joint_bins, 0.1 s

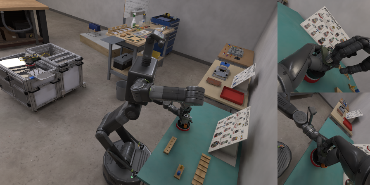R joints 115 19 -136 120 -129 15 -124, 342 12 946, 0 0 -100, 30 95 0, 23, tips 15 26 124, 23 65 125, 4 64 124, -10 40 66, -21 39 59. L joints -15 12 -20 110 72 -12 21, 386 20 898, 33 -94 -8, -94 -33 0, 49, tips 17 -19 128, 27 -85 127, 3 -80 130, -13 -118 118, -30 -109 99. Torso joints 347. Base. Camera 105 -1127 1840, -9 82 -56, 97 21 14

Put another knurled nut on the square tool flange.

128 128 129 127 133 129 122 78 128 128 128 128 129 128 128 128 128 128 128 128 128 128 128 128 128 128 128 129 128 128 89 128 128 128 128 128 128 128 128 128 128 128 128 128 128 128 128 128 128 128
